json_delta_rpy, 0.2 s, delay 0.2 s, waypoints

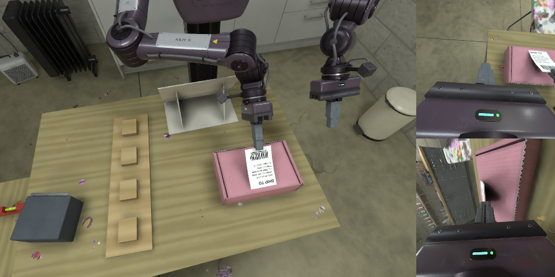R 641 4 135, 77 -3 -64, -64 2 -77, 0. L 637 211 176, 64 -1 -77, -2 -100 -1, 0. Base. Camera 889 -203 668, -49 12 -86, 22 97 1

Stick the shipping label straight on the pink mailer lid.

{"right": {"position": {"x": -2.4, "y": -0.3, "z": -23.4}, "rotation": {"roll": 0.0, "pitch": 13.4, "yaw": 0.0}}, "left": {"position": {"x": 0.2, "y": 0.2, "z": -0.2}, "rotation": {"roll": -0.1, "pitch": 0.0, "yaw": 0.1}}, "base": {"forward": 0.2, "left": -0.1, "turn_left": 0.0}}
